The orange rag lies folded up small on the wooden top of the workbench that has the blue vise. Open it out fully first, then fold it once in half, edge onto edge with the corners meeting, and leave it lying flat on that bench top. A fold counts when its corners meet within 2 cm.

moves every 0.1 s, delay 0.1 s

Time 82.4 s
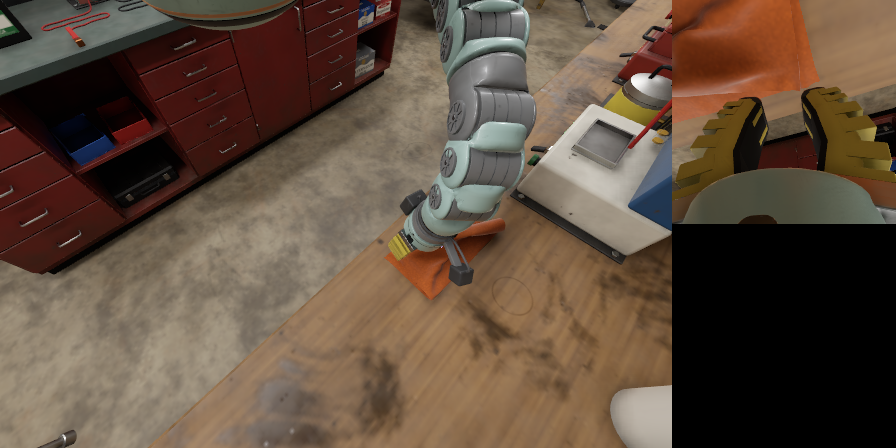C558 R538611309490598517414500449029e545538335

hold
Re497540518
Re494545520
R501499499e490540518
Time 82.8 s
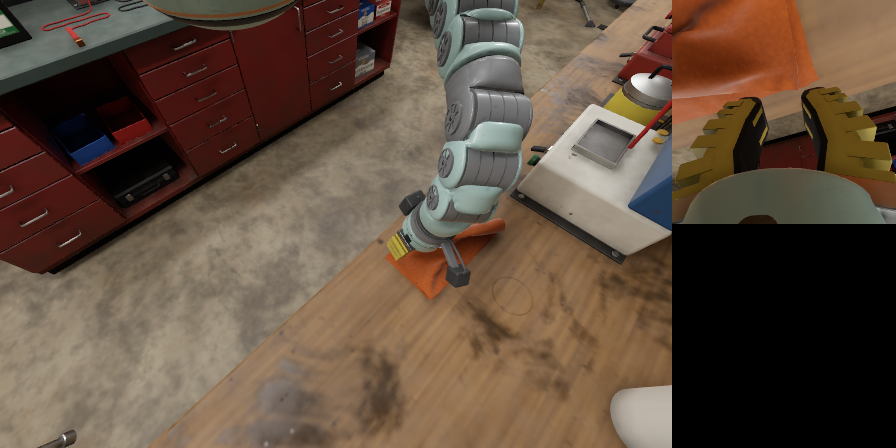C558 R537611309490598518412500452029e545540336

R505498500499495500500e488529512
Re488518506
Re488512502
Re488511499
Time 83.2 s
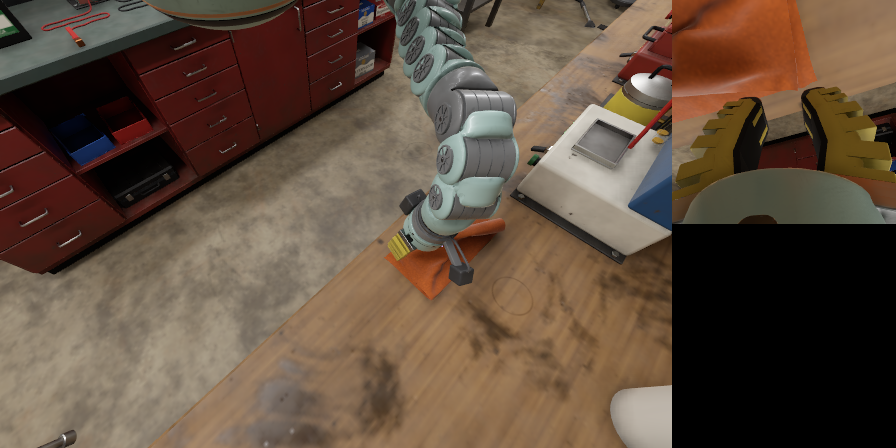C558 R538611309490598517414500449029e541552340

R502501500499501499500e485511502
R506498502495502497500e480509509
R509494502490502495500e472507513
R513493506490501494500e468506513
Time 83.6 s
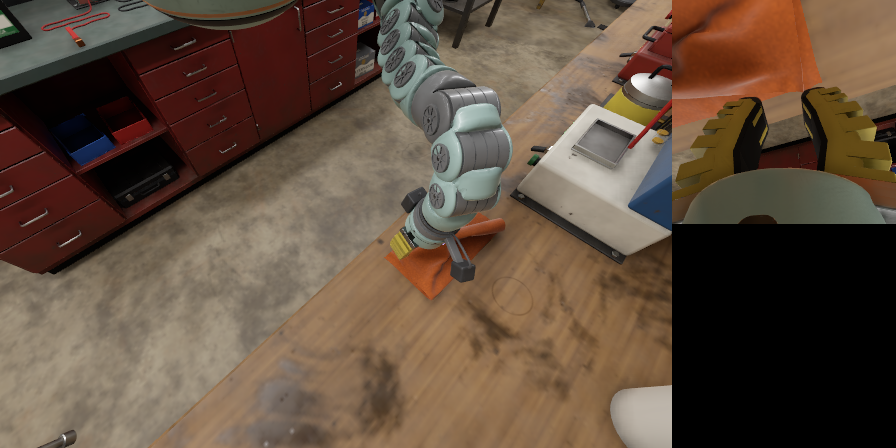C558 R540610310493599512413499451029e534557342

R517495510491502495500e472506511
R524498514494505496500e486506508
R535500516497508497500e504509504
R544502517499510498500e521510502
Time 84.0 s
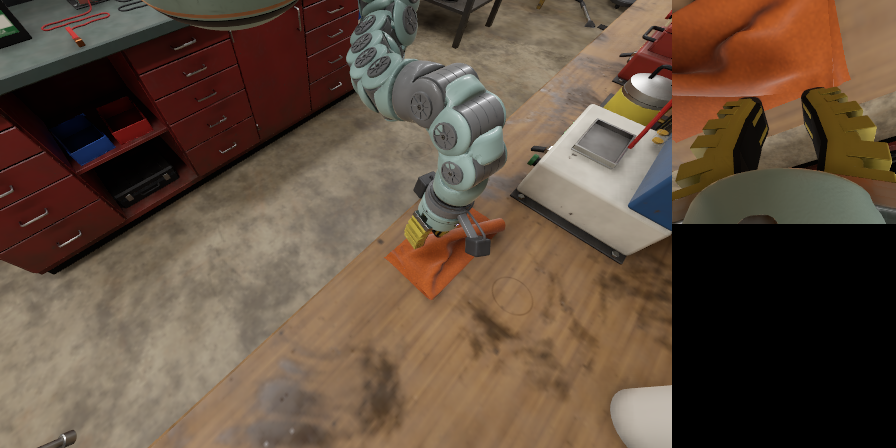C558 R548609314498600501411499455029e524559346

R549501518499511499500
R548503520500512500500
R546503519500511500500
R542503517500510500503
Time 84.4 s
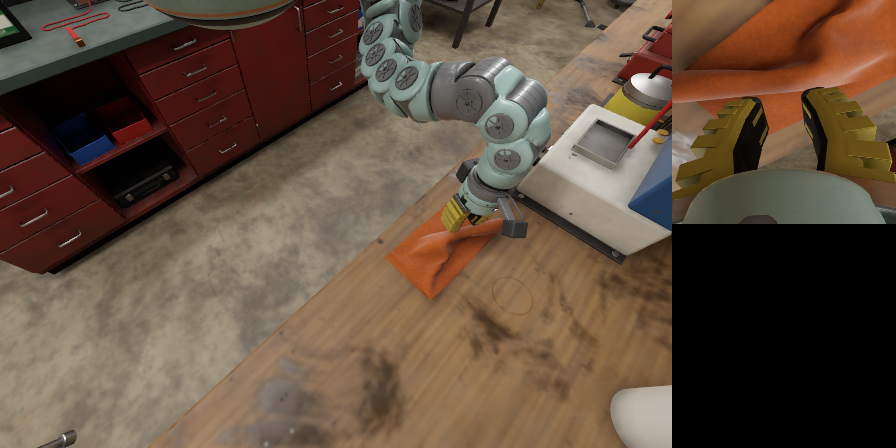C558 R567609322500600500405500470029e535562348

R532502513500508500500
R521501509500505499500
R510500504
hold
